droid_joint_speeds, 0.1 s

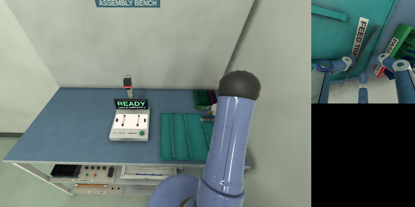R joints 11 40 -17 103 49 18 -50, 589 -220 48, 41 -12 -90, 87 -25 43, 32, tips 0 -22 146, 21 12 146, -21 12 146. Torso joints 572. Base. Head 0 46. Camera 21 151 738, 70 0 -72, 0 -100 0

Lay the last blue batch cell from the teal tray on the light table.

[-0.02, 0.00, -0.01, 0.01, 0.00, -0.01, 0.01, 0.83, 0.000, 0.031, 0.000, -0.011, -0.006, 0.000, 0.011, -0.006, 0.000, 0.000, 0.000, 0.000, 0.00, 0.00, 0.00]
